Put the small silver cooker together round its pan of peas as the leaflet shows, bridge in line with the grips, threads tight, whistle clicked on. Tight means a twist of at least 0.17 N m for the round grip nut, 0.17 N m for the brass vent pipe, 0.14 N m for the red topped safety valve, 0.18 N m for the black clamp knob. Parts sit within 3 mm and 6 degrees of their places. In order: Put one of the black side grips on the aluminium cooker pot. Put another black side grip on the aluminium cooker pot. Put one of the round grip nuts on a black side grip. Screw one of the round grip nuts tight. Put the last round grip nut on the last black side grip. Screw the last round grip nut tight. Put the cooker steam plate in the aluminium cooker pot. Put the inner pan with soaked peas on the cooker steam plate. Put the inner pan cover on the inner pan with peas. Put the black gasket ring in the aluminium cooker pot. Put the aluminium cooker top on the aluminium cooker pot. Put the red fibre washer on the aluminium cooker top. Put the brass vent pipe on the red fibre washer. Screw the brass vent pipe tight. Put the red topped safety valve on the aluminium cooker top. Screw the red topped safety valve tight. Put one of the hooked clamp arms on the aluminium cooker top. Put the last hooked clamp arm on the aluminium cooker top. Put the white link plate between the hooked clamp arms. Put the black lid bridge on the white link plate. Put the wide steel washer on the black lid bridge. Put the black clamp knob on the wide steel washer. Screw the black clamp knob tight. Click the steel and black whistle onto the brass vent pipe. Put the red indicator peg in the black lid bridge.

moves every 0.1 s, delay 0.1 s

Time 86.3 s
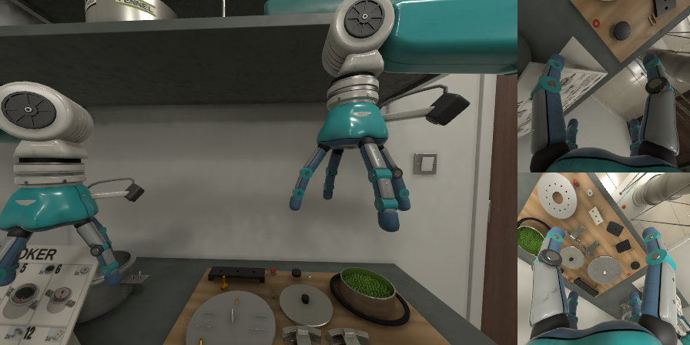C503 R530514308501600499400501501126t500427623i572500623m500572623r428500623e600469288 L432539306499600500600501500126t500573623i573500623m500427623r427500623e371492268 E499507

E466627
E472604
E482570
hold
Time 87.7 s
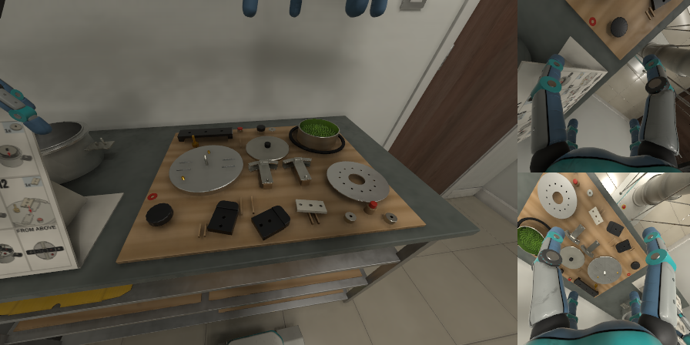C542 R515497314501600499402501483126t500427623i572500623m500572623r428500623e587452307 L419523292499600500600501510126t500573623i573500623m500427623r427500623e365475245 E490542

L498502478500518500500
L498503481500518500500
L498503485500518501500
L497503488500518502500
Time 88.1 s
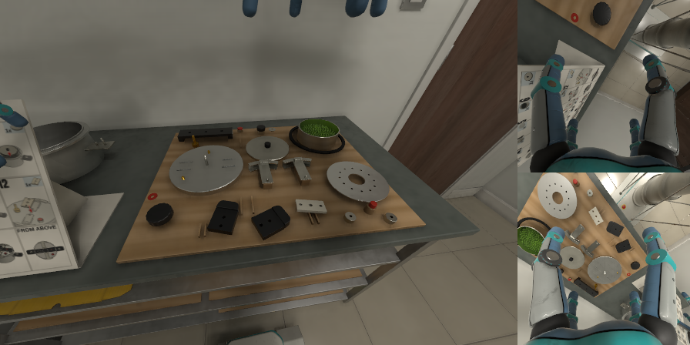C542 R515497314501600499402501483126t500427623i572500623m500572623r428500623e587452307 L418525283499600500598501482126t500573623i573500623m500427623r427500623e362474239 E490542

L496503490500518502500
L495503492500518502500
L495503494500518502500
L496503496500518503500
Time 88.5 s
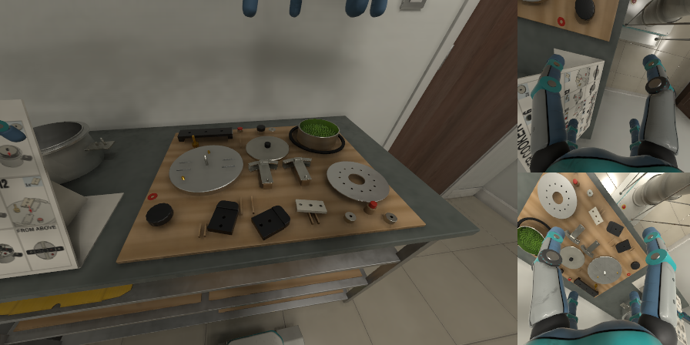C542 R515497314501600499402501483126t500427623i572500623m500572623r428500623e587452307 L416527280496600501590504456126t500573623i573500623m500427623r427500623e360474236 E490542

L495503498500517503500
L495503499500517503500
L494503500500518504500
L494503500501518504500
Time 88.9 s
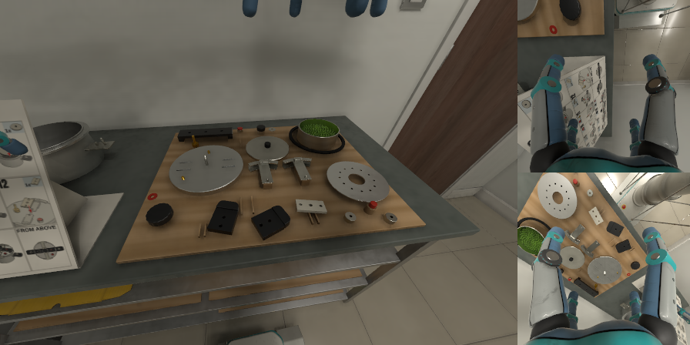C542 R515497314501600499402501483126t500427623i572500623m500572623r428500623e587452307 L414529279492600502575508434126t500573623i573500623m500427623r427500623e360474235 E490542

L494503500501518503500
L494503500500517503500
L494504500500517504500
L494504501500518504500
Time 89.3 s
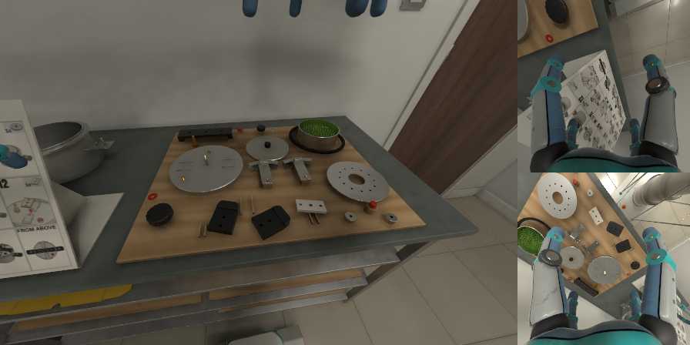C542 R515497314501600499402501483126t500427623i572500623m500572623r428500623e587452307 L411531280488599506554511417126t500573623i573500623m500427623r427500623e359474234 E490542

L493503501500518504500
L492503501501517504500
L492504500501517504500
L493504500500518504500
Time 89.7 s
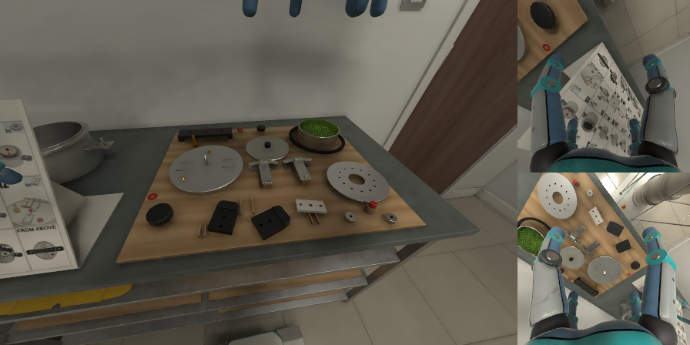C542 R515497314501600499402501483126t500427623i572500623m500572623r428500623e587452307 L408533280484598510529515405126t500573623i573500623m500427623r427500623e359473232 E490542

L493504500500518504500
L494504500500518503500
L494504500500518503500e498494494
L493504501501517504500
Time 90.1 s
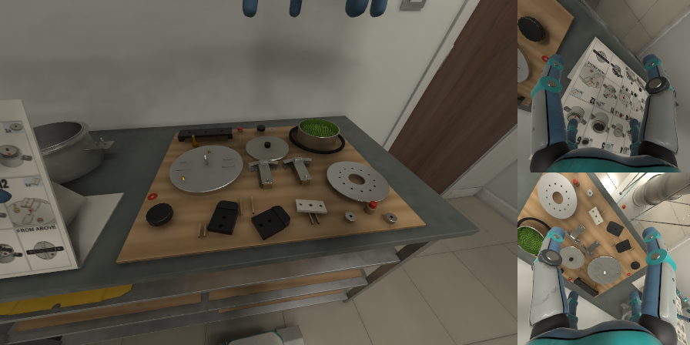C542 R515497314501600499402501483126t500427623i572500623m500572623r428500623e587452307 L405536281482597514501515401126t500573623i573500623m500427623r427500623e358473230 E490542

L493504501501517504500
L494504500500518504500
L494503501500518504500
L494503501501517504500
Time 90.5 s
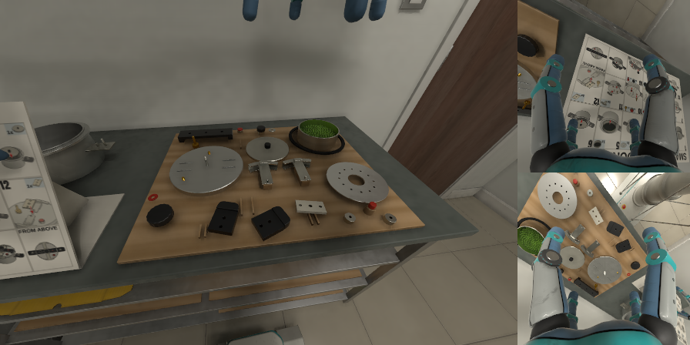C542 R515498314501600499402501483126t500427623i572500623m500572623r428500623e587452307 L401539282481596520474515405126t500573623i573500623m500427623r427500623e357472227 E490542

L494503500501517503500
L494503500500518503500
L494503500500518504500
L494503501500517504500
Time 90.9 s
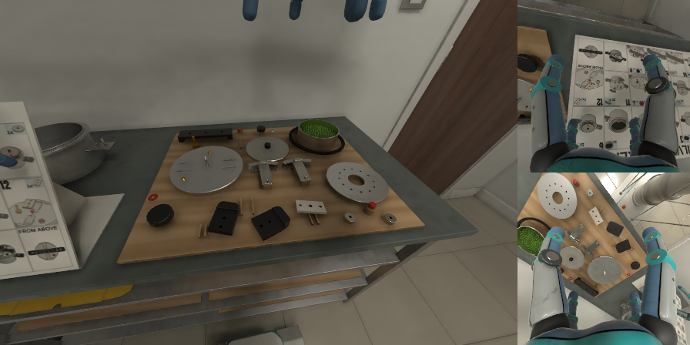C542 R515498314501600499402501483126t500427623i572500623m500572623r428500623e587452307 L399541283482595526449513415126t500573623i573500623m500427623r427500623e356470224 E490542

L495502501501514503500
L496501500501510502500
L498500500500505501500
hold
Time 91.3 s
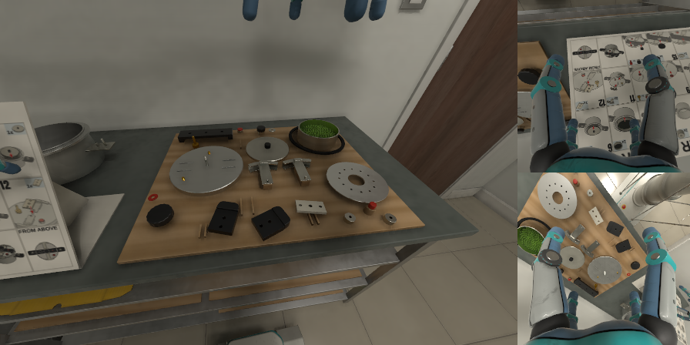C542 R515498314501600499402501483126t500427623i572500623m500572623r428500623e587452307 L397543283483594530433511426126t500573623i573500623m500427623r427500623e356469221 E490542

hold
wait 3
L501497499
L501497498
L500497498
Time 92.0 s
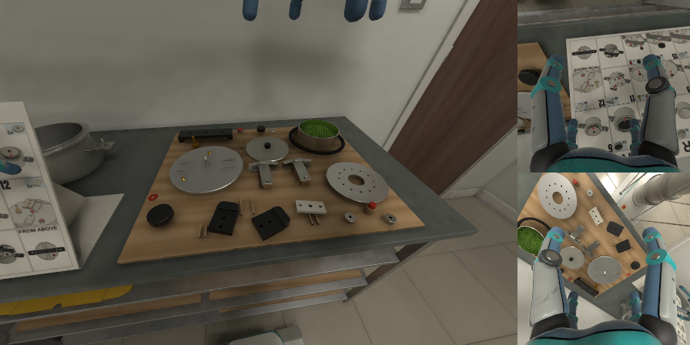C542 R515498314501600499402501483126t500427623i572500623m500572623r428500623e587452307 L397542283483594529433511426126t500573623i573500623m500427623r427500623e356469221 E490542

hold
hold
hold
L493498499
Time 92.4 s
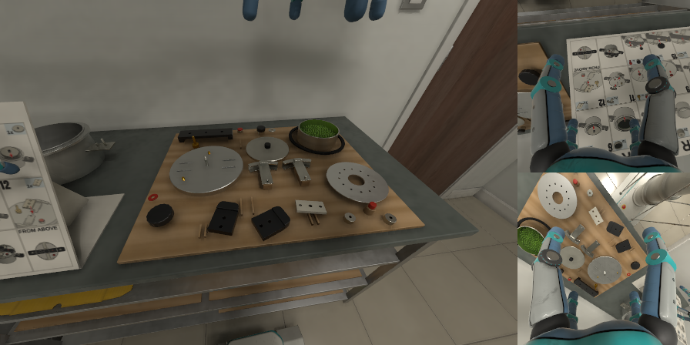C542 R515498314501600499402501483126t500427623i572500623m500572623r428500623e587452307 L397542283483594529433511426126t500573623i573500623m500427623r427500623e356469221 E490542

L484498498500501501500
L475497496
L469497495500501502500
L473497496
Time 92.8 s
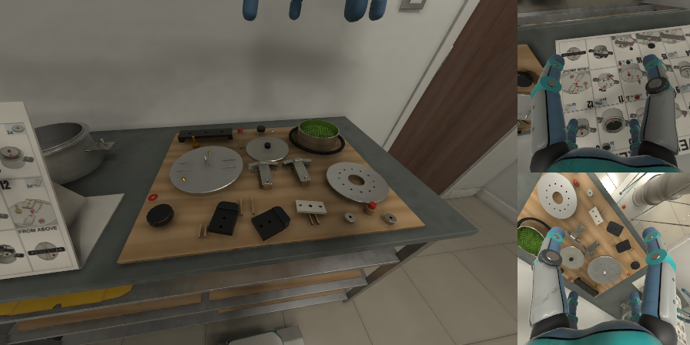C542 R515498314501600499402501483126t500427623i572500623m500572623r428500623e587452307 L389542282482594530433510427126t500573623i573500623m500427623r427500623e355465216 E490542

L481497497
L485497498500501501500e501485495
L486497498e503479501
L486496498500500501500e504476503
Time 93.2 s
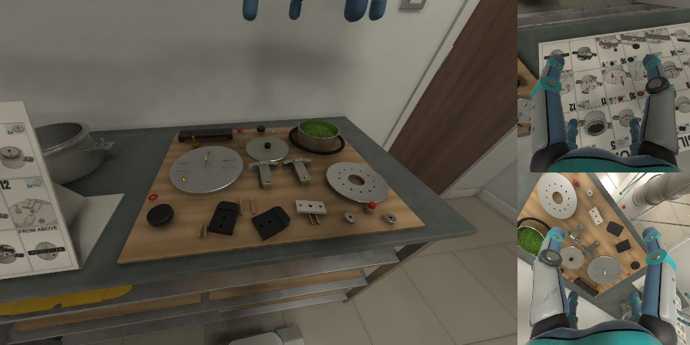C542 R515498314501600499402501483126t500427623i572500623m500572623r428500623e587452307 L380541281481594530431509428126t500573623i573500623m500427623r427500623e355459212 E490542

L486497497499500501500e505477504
L487498497e505479504
L486497497e505479504
L486497497500500501500e505479505
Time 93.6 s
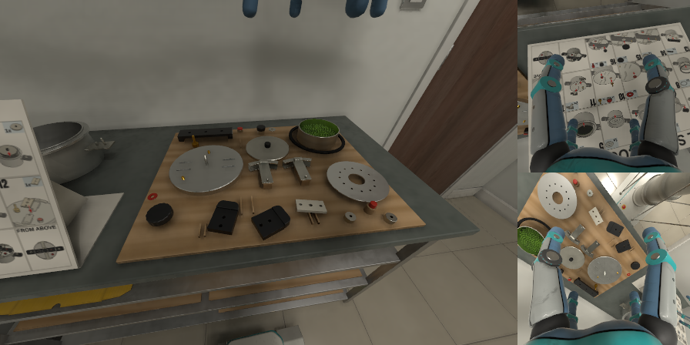C542 R515497314501600499402501483126t500427623i572500623m500572623r428500623e587452307 L374540280480594529431508428126t500573623i573500623m500427623r427500623e357449213 E490542

L487498497500501501500e506481506
L486498496e506483505
L486499496500500502500
L490500496
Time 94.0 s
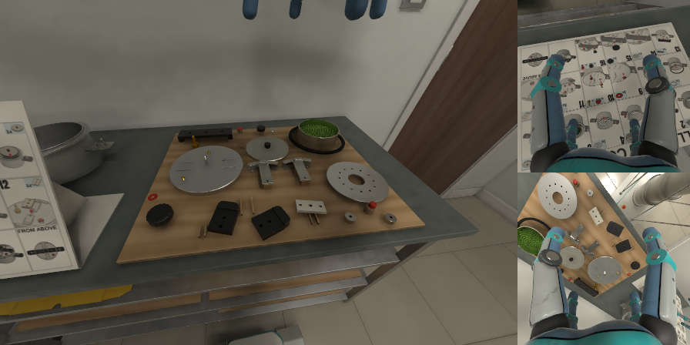C542 R515497314501600499402501483126t500427623i572500623m500572623r428500623e587452307 L368540280479593530430507429126t500573623i573500623m500427623r427500623e359441215 E490542

hold
hold
hold
hold
L499498498500497499500
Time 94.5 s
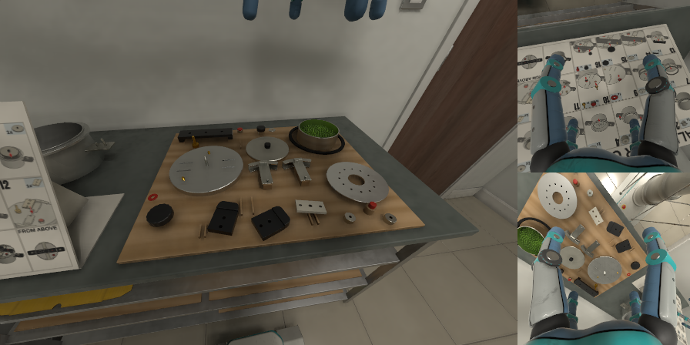C542 R515498314501600499402501483126t500427623i572500623m500572623r428500623e587452307 L366541279478593529430506428126t500573623i573500623m500427623r427500623e359441214 E490542

L498498497501493497500
L497498496501489496500
L496499495502485495500e498506491
L496499495502484494500
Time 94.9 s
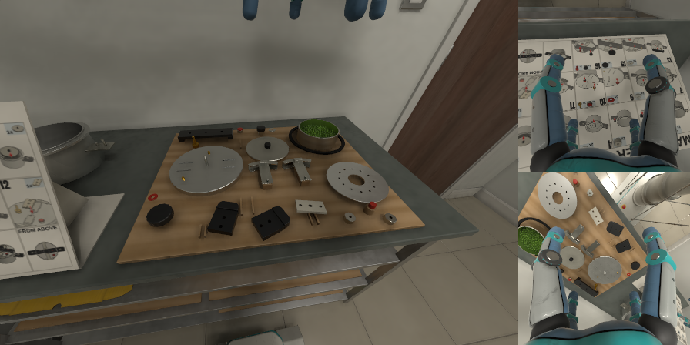C542 R515498314501600499402501483126t500427623i572500623m500572623r428500623e587452307 L365541278479594528440510420126t500573623i573500623m500427623r427500623e359441213 E490542

L496499494502484494500e497507489
L497499494502484495500
L496500493502484495500
L494500494503484495500e499506489
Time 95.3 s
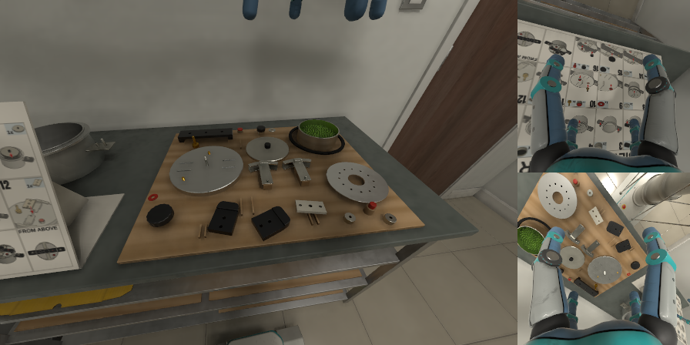C542 R515498314501600499402501483126t500427623i572500623m500572623r428500623e587452307 L363541275480595526463517409126t500573623i573500623m500427623r427500623e358444209 E490542

L490500493503485495500
L480500490501488496500
L470499489501491497500
L463500487501494499500
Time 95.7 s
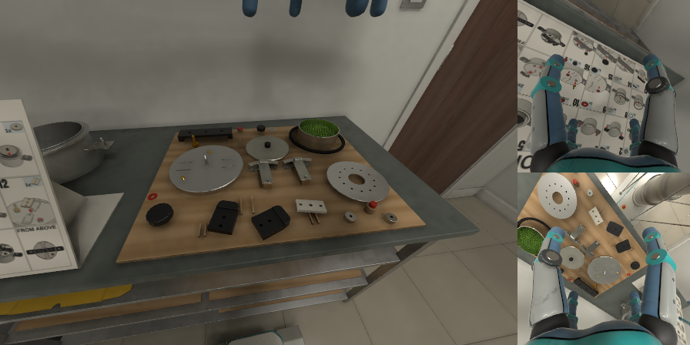C542 R515497314501600499402501483126t500427623i572500623m500572623r428500623e587452307 L357541272481595525483522404126t500573623i573500623m500427623r427500623e358445204 E490542

L460500486500496500500
L467499488
L478499492500499500500
L489499496
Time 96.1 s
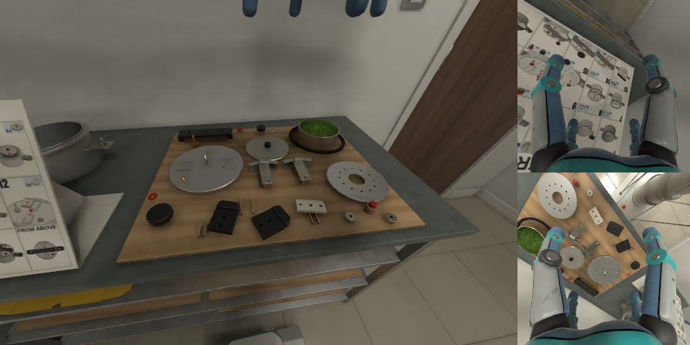C542 R515497314501600499402501483126t500427623i572500623m500572623r428500623e587452307 L342542267481595524488522403126t500573623i573500623m500427623r427500623e358446198 E490542

hold
hold
hold
L506496499499497499500
L513495497497493497500
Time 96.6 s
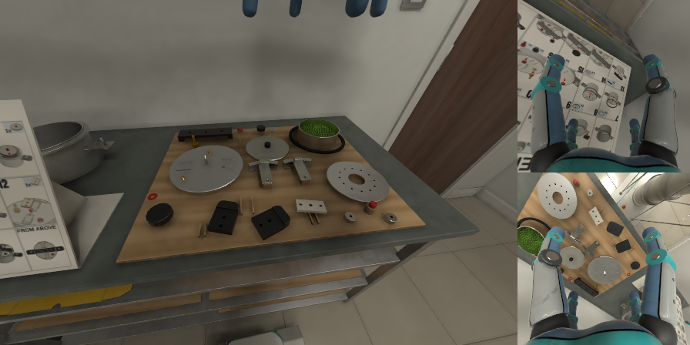C542 R515497314501600499402501483126t500427623i572500623m500572623r428500623e587452307 L340542266481595524489522403126t500573623i573500623m500427623r427500623e358446198 E490542

L521493495495489494500
L526492493494486492500
L528492494494485492500
L528493494494485492500
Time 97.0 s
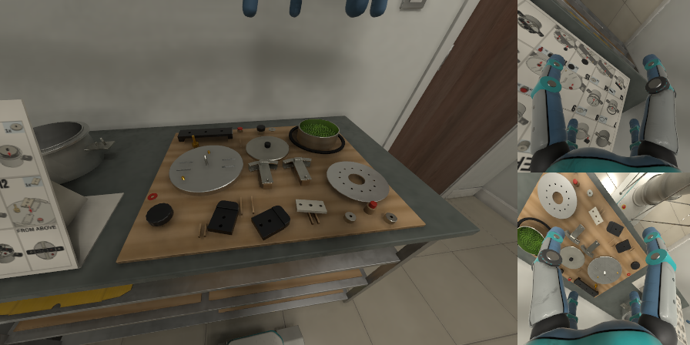C542 R515497314501600499402501483126t500427623i572500623m500572623r428500623e587452307 L350540264486598513509515401126t500573623i573500623m500427623r427500623e358446198 E490542

L528494496495485492500
L529494497495484493500
L532494498496483494500
L535494500497483495500
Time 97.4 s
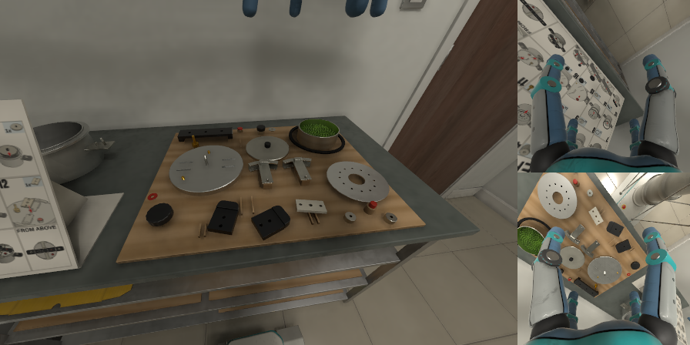C542 R515497314501600499402501483126t500427623i572500623m500572623r428500623e587452307 L361538262494600504530506405126t500573623i573500623m500427623r427500623e358445200 E490542

L537493502498482497500
L538491503499482498500
L539491504500482499500
L540492505500481500500
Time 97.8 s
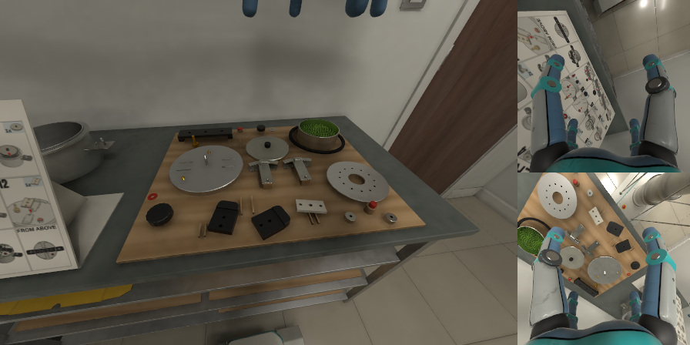C542 R515497314501600499402501483126t500427623i572500623m500572623r428500623e587452307 L377535263499600500554501416126t500573623i573500623m500427623r427500623e358444204 E490542

L540493506500481500500
L540493506500482500500
L539493506500482499500
L538492507501481499500
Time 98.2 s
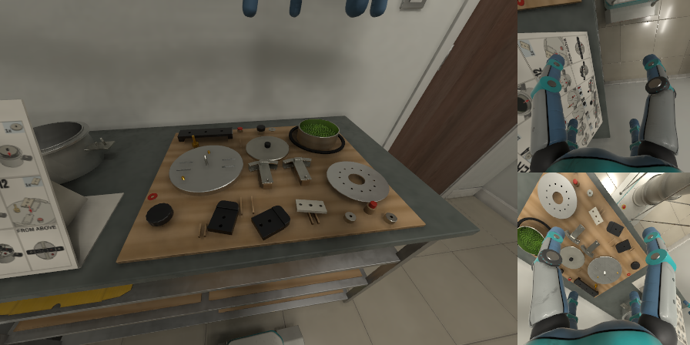C542 R515497314501600499402501483126t500427623i572500623m500572623r428500623e587452307 L397533266499600500577501436126t500573623i573500623m500427623r427500623e359443218 E490542

L539491506501481500500
L539491506500482500500e512493537
L532492505500485500500
L523494503500489499500
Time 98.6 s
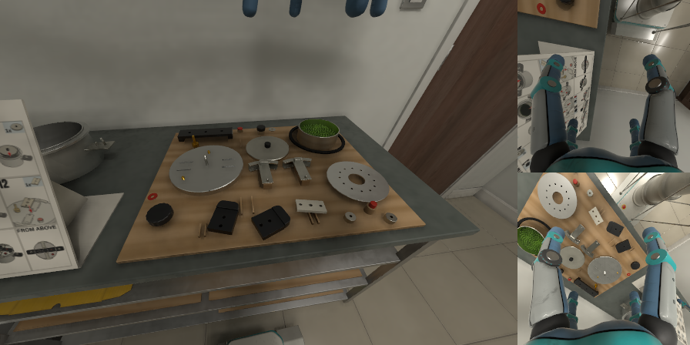C542 R515497314501600499402501483126t500427623i572500623m500572623r428500623e587452307 L411530269499600500590501457126t500573623i573500623m500427623r427500623e362441230 E490542

L512496501500494499500
hold
hold
hold
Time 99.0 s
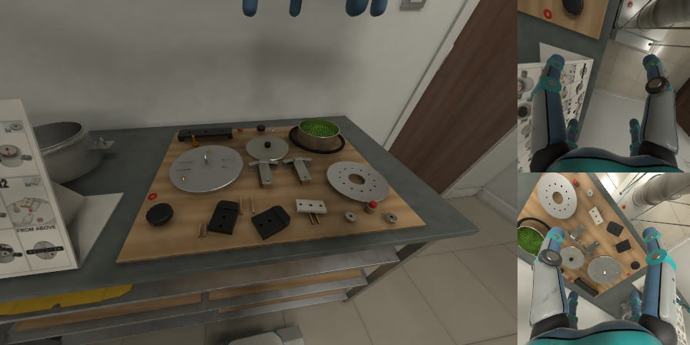C542 R515497314501600499402501483126t500427623i572500623m500572623r428500623e587452307 L418529270499600500594501466126t500573623i573500623m500427623r427500623e365440235 E490542

hold
B499500500
B490500500
B476500500
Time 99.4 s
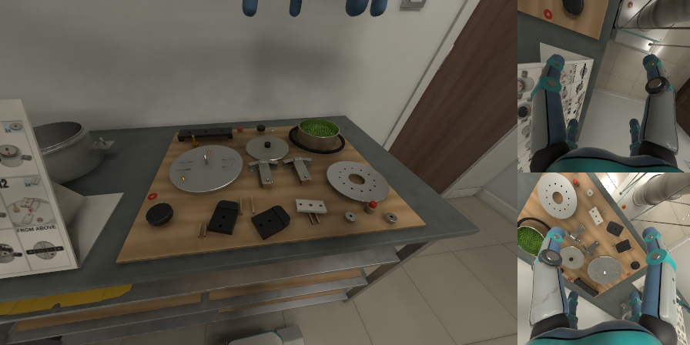C542 R515497314501600499402501483126t500427623i572500623m500572623r428500623e587452307 L418529270499600500594501466126t500573623i573500623m500427623r427500623e365440235 E490542

B467500500
B466500499
B475500499
B490500501
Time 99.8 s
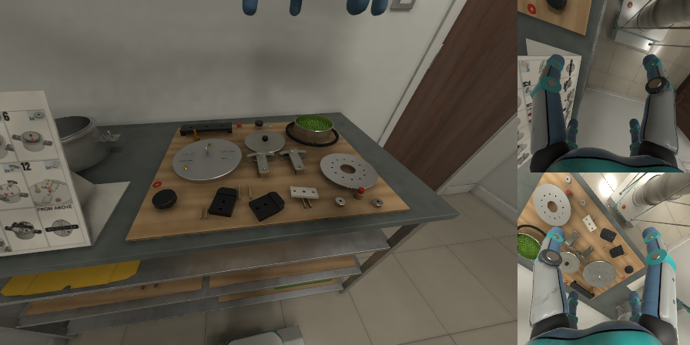C543 R516497313501600500402501482126t500427623i572500623m500572623r428500623e588452308 L419528268499600500594501467126t500573623i573500623m500427623r427500623e366441234 E490542

B497500506
B499500515
B500500526
L500497494 B500501534
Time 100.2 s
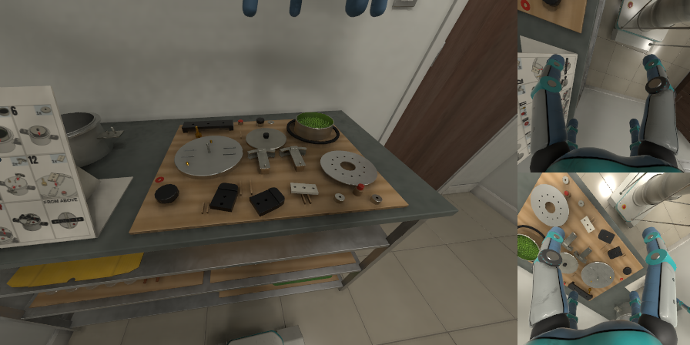C543 R513497316501600499402501481126t500427623i572500623m500572623r428500623e586451310 L417528271499600499595501468126t500573623i573500623m500427623r427500623e365440233 E490542

B500502542
B501503552
R499499501 L499499500 B501504560
R499498499 B501505564
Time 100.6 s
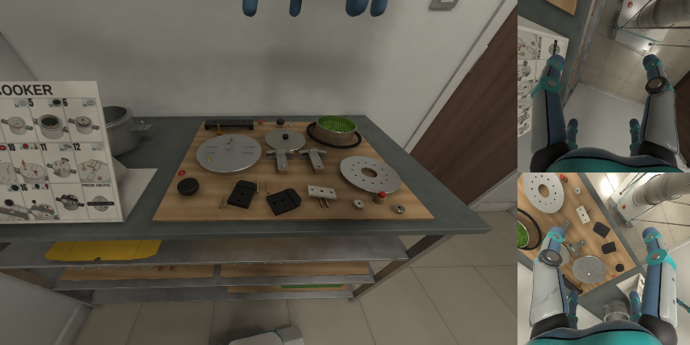C542 R513498313501600499402501480126t500427623i572500623m500572623r428500623e585453308 L416530267499600500595501469126t500573623i573500623m500427623r427500623e364441231 E490542

B500508566
B500510570
B500512576
B501514579
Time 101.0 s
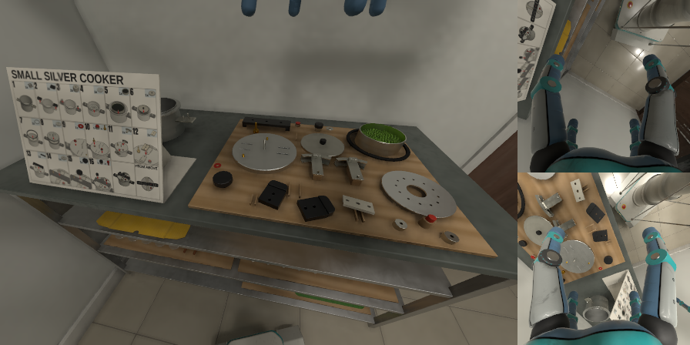C542 R512497317501600499402501480126t500427623i572500623m500572623r428500623e584453312 L415529270499600500595501469126t500573623i573500623m500427623r427500623e363441234 E490542

B502517580
R499499499 B503520580
R499499500 L499499500 B504522576
B504524570
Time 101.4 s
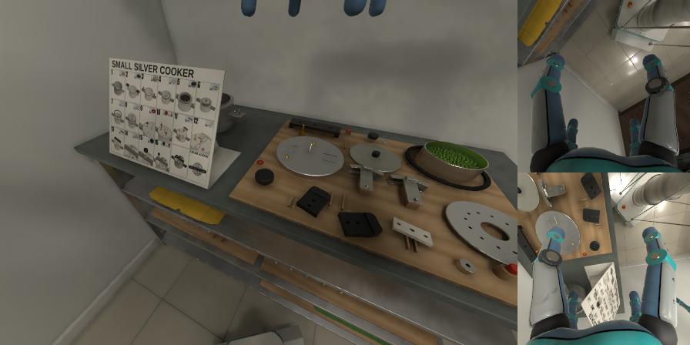C543 R511498315501600499402501480126t500427623i572500623m500572623r428500623e583454310 L415530268499600500595501469126t500573623i573500623m500427623r427500623e363442232 E490542

B504527564
B503529560
B503531555
B502534551
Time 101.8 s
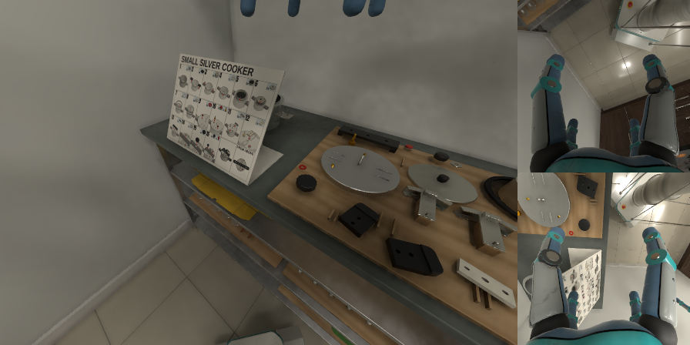C542 R511498314501600499402501480126t500427623i572500623m500572623r428500623e583453309 L414530268499600500595501468126t500573623i573500623m500427623r427500623e362441232 E490542

B502536543
B502538532
L501498501 B501540527
B501541516
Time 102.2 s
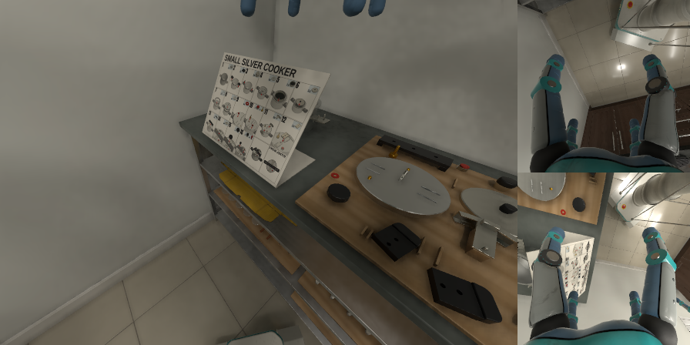C542 R514498314501600499402501481126t500427623i572500623m500572623r428500623e586453309 L417530268499600500595501468126t500573623i573500623m500427623r427500623e365441232 E490542

R501498499 B500542510
B499543503
B502544499
B513544499
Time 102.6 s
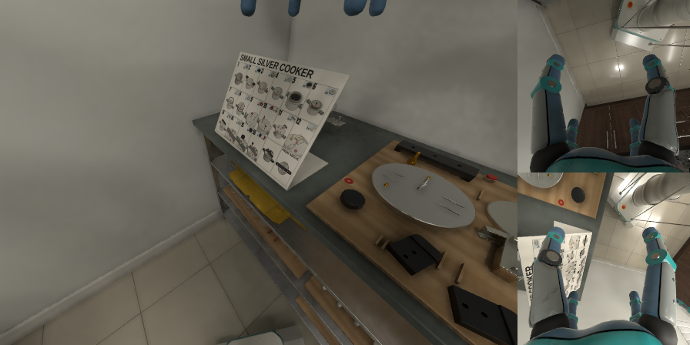C542 R514497314501600499401501483126t500427623i572500623m500572623r428500623e586452307 L417529271499600500594501466126t500573623i573500623m500427623r427500623e364441235 E490542

B527543487
R500501506 L499501506 B535542481
B534542479
B524541478
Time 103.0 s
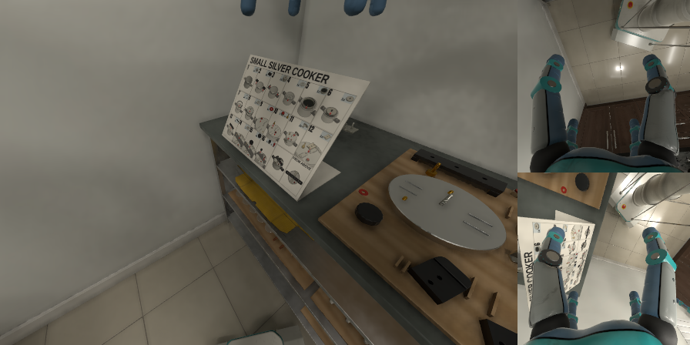C542 R515493316501600499402501482126t500427623i572500623m500572623r428500623e587448309 L417525272499600500594501467126t500573623i573500623m500427623r427500623e365437236 E490542

L501496493 B511541478
B509541485
B518541505
B530540519
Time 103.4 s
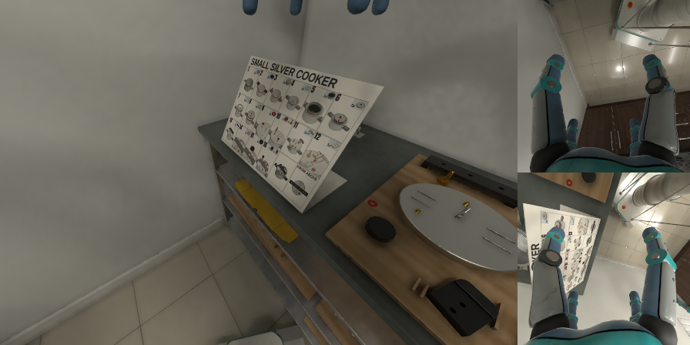C543 R515498313501600500402501482126t500427623i572500623m500572623r428500623e586453309 L417530269499600500594501467126t500573623i573500623m500427623r427500623e364442235 E490542

R495502509 L496502507 B541539528
R498500503 B549538538
B561538552
L501497495 B576538574
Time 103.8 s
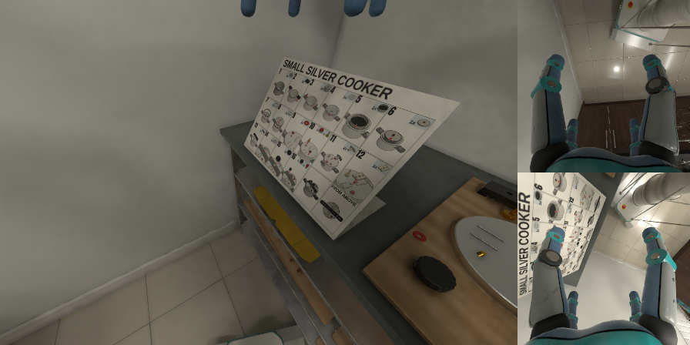C543 R514498309501600499402501482126t500427623i572500623m500572623r428500623e586452302 L416529265499600499594500467126t500573623i573500623m500427623r427500623e364440228 E490542

L491505513 B574532567
L493506516 B563521540
L508495494 B553519535
B542521522
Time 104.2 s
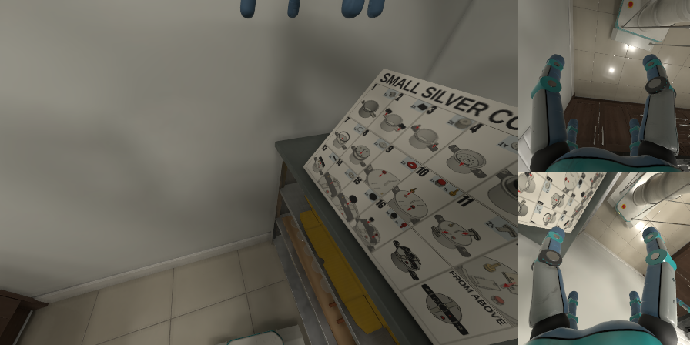C543 R512500322502600497402501479126t500427623i572500623m500572623r428500623e587453311 L416532274500600498595499470126t500573623i573500623m500427623r427500623e367442231 E490542

R502489472 B530523515
B518525500
L501501508 B506526484
hold
